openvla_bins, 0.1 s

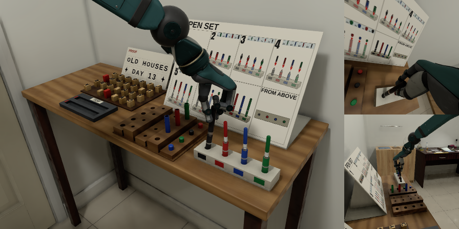R 98 3 682, -4 88 47, 99 -4 15, 0, tips 9 36 124, 21 54 125, 7 44 69. Camera 1257, -7 -87 -48

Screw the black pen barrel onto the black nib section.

128 128 128 128 128 128 0 128 128 128 128 128 128 128 128 128
